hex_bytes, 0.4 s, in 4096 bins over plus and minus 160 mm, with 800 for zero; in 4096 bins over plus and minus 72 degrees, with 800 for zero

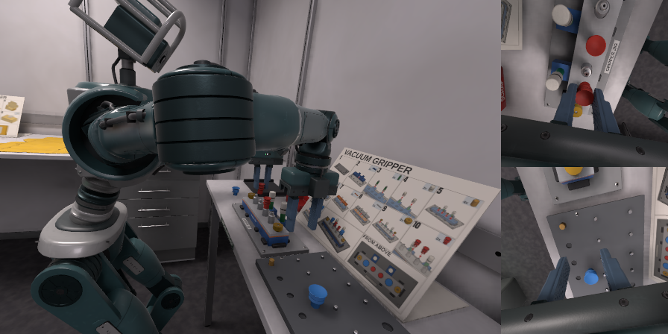R 133 228 463, -1 100 -1, 95 1 33, 44. L 59 233 725, 0 100 1, -95 0 -31, 23. Base. Camera 345, 2 24 97, 99 -10 0

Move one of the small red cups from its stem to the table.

C8C8527EC800800800AAA3878577EC7F47FF801E97800800800
